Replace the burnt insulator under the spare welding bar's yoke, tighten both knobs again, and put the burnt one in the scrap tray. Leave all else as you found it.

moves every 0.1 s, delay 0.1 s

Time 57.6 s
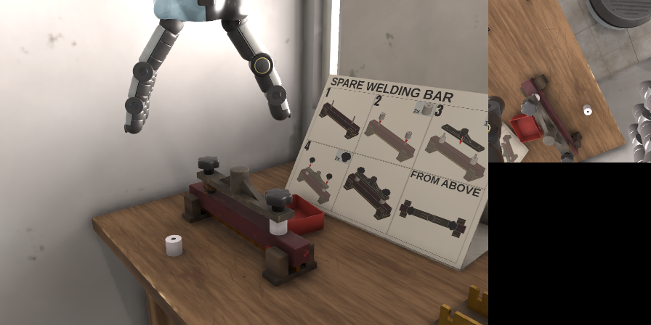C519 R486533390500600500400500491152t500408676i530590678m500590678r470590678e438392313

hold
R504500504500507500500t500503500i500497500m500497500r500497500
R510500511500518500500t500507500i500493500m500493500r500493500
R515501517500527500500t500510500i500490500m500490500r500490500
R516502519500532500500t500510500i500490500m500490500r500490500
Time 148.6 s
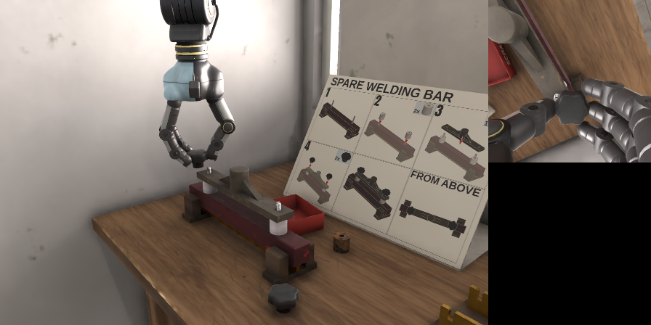C519 R476569463500600500400500492035t500472676i530523677m500530679r470522677e454442365

R509498503t500501500
R503499500t500504499m500493498
Rt500508498i500498500m500492498r500498500
hold
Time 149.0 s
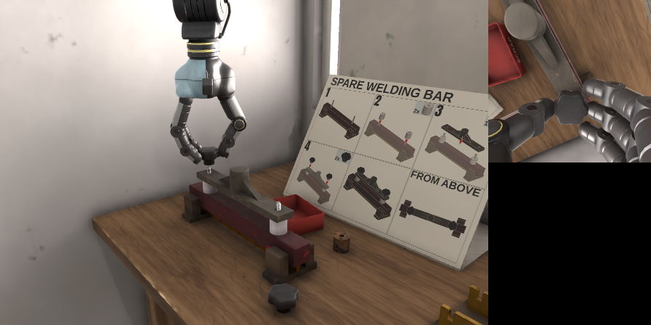C519 R479569463500600500400500492035t500471676i530524677m500529678r470523677e455443365

Rt500508498
R498501501m500491498
R497501501t500506499m500492499
R498503500t500504499i500501500m500493498r500501500
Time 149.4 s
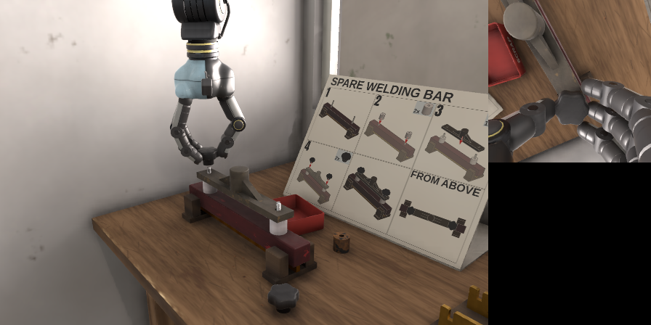C519 R478569463500600500400500492035t500472676i530522677m500530679r470522677e455443365

R500504500t500503499m500493498
R501505500t500502499i500502500m500493498r500502500
R500505500t500501500m500494499
R500506499t500502500
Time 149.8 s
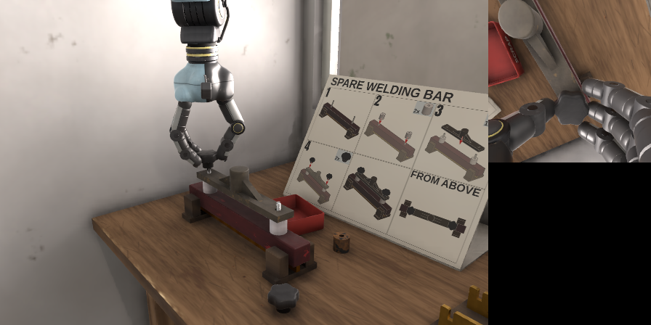C519 R478571464500600500400500492035t500471676i530523677m500530678r470523677e455444366

R500499499t500505499i500499500m500492498r500499500
Rt500507498
hold
hold
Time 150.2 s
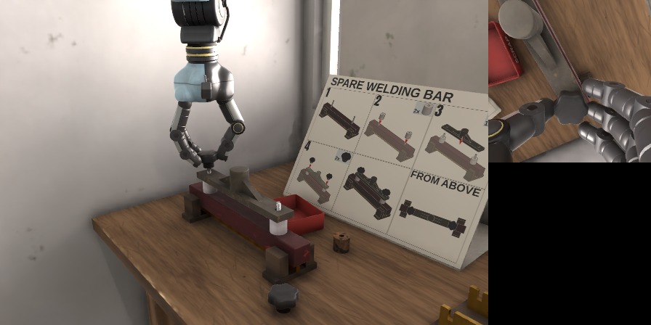C519 R478570463500600500400500492035t500471676i530523677m500530679r470522677e455443366

hold
hold
Rt500505499m500493498
R500498499t500504499i500501500
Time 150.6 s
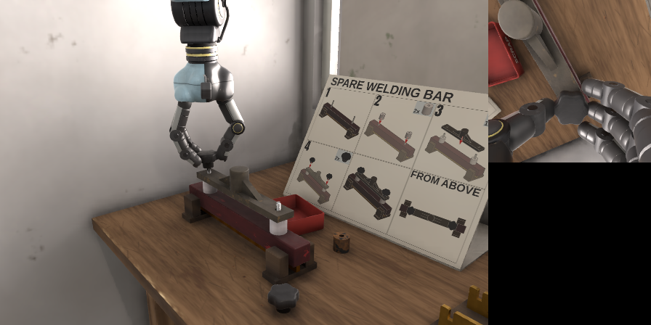C519 R478570463500600500400500492035t500471676i530523677m500530679r470522677e455443366

R500499499499500500500r500501500
R500501499
R500505499
R500505499t500505499m500492498
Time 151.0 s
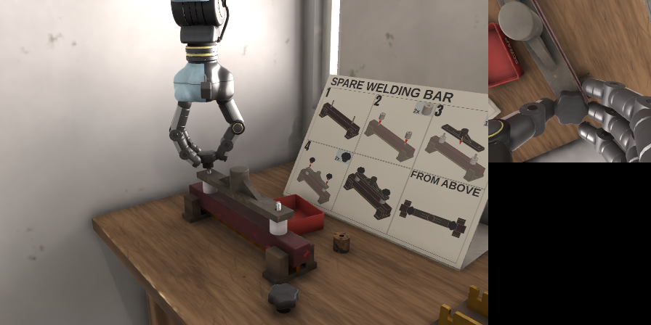C519 R478571463500600500400500492035t500471676i530523677m500530678r470523677e455444366

R500504499i500499500r500499500
R500504500t500506498
R500504500
R500499500m500494499
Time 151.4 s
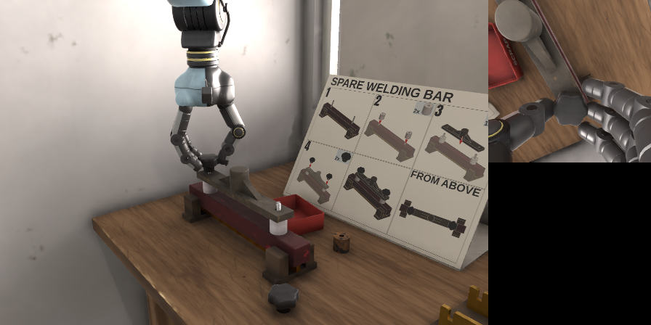C519 R478573463500600500400500492035t500471676i530523677m500529678r470522677e455445366

hold
hold
R499499499
hold
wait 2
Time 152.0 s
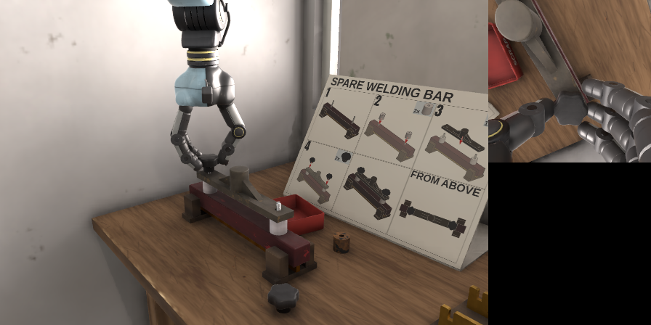C519 R478572463500600500400500492035t500471676i530523677m500529678r470522677e455445366

R498500499501504499500t500510497i500498499m500491498r500498499
R498500499501520499500t500515496i500496499m500489498r500496499
R497500499500538499500t500516495i500496499m500489497r500496499
R497500499499547500500
R497500499500550500500t500513496
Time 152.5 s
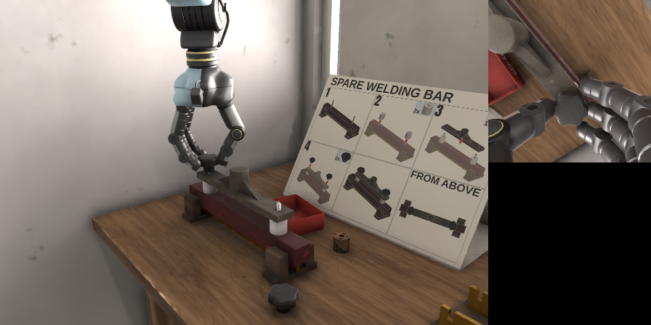C519 R478573463501600500402500520034t500471676i530520676m500529678r470519677e452443367

R497500499500550500500t500511496i500501500m500491498r500501500
R497500499500550500500t500510497
R498500500499550500500t500509497m500492498r500502500
R498500500499550500500i500502500m500491498
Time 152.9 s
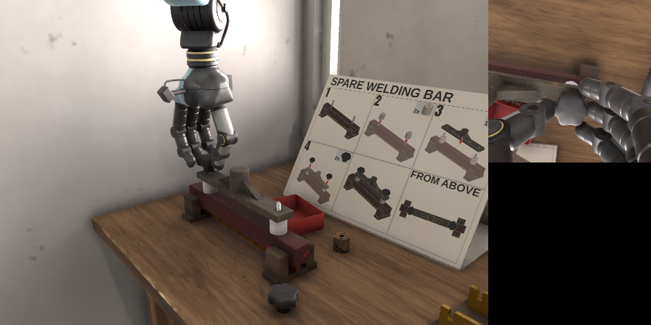C519 R478573462500600500447500585034t500472676i530520676m500529678r470519676e443442371

R498500500500550499500i500501500m500490498
R498500500500550499500t500511497i500499500r500499500
R498500501500550500500t500512496m500489497
R498500501500550500500m500488497r500498500
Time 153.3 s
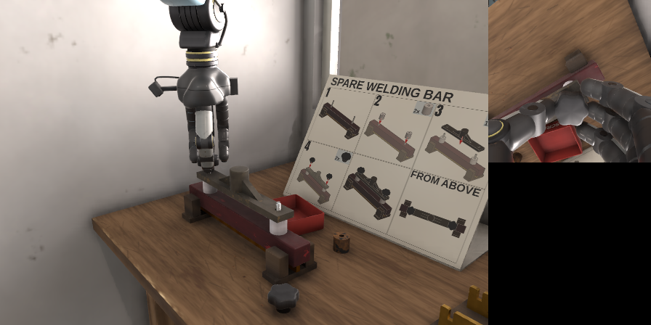C519 R478573462500600500516500599034t500472676i530520676m500530678r470520676e435442374

R498500501500550500500r500499500
R498500501499550500500t500511497m500489498
R498500501499550500500t500510497i500501500m500490498r500501500
R499500501500548500500t500509497
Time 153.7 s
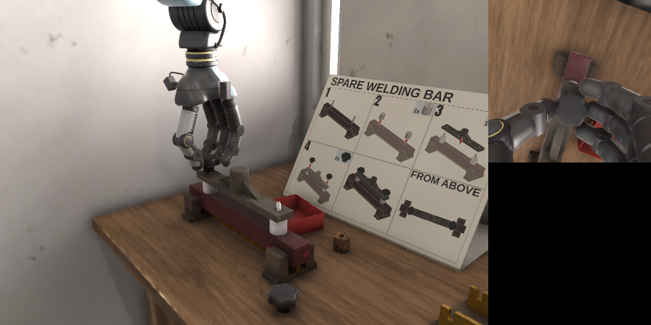C519 R478573462500600499578501563034t500472676i530519676m500530678r470519676e428443378

R499500501500531500500
R499500500500512500500t500508498
hold
Rt500509497
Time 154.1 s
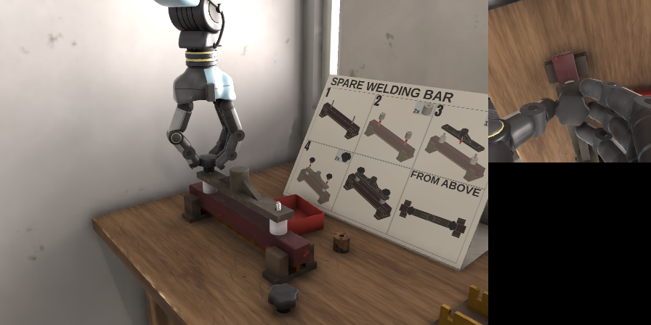C519 R478573463500600500595500531034t500472676i530520676m500530678r470520676e425444379

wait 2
R500500500t500505499m500494499
Rt500501500m500499500
Rt500499500m500501500
R500500501t500499500i500501500r500501500
Rt500499500i500502500m500501500r500502500
R500499500t500499500i500503500m500501500r500503500
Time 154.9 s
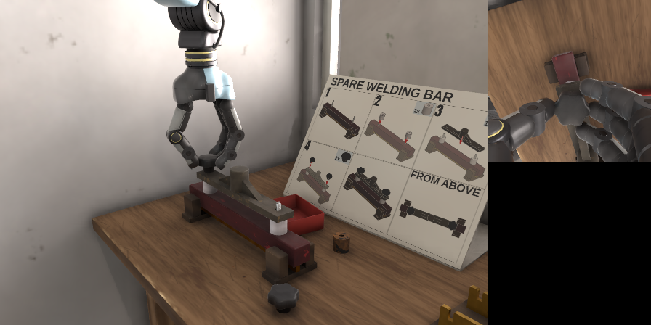C519 R478573463500600500595500531038t500471676i530520676m500532679r470520676e425444379

Rt500495500i500505500m500504500r500505500
R501499500500497500500t500491500i500511501m500507500r500512501
R501500500500481500500i500512501r500513501
R500500500500462500500i500510501r500511501
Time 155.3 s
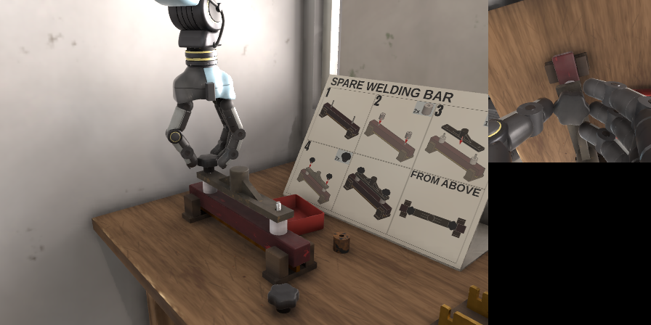C519 R478572463500600500594500535048t500465676i530528677m500537679r470528677e426444378

R501500499500453500500i500506501m500500499
R501500501500454500500m500498500
R500500508500471500500m500498500
R499500516500488500500m500499500
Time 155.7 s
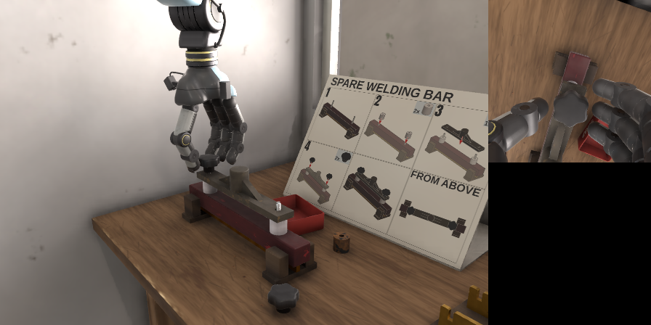C519 R478573463500600500559500580053t500462676i530535678m500538678r470536678e431443376

R493501523500493500500i500501500
R490501528500490500500t500502499
R496502529500487500500t500505499
R506501526500486500500t500506499
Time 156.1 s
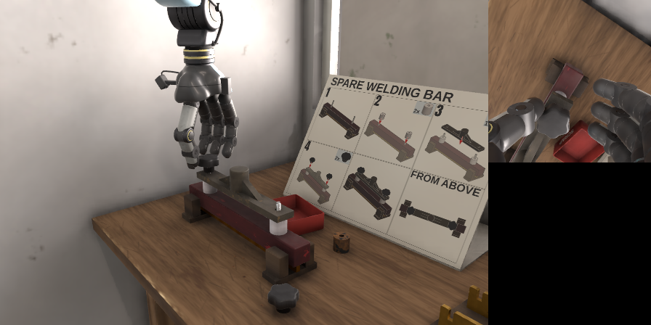C519 R475573473500600499542501591056t500457676i530536678m500537678r470536678e432452381

R517500518501486500500t500506499
R525500508501486500500t500507499
R528501493501485500500
R522502482500485500500t500499500
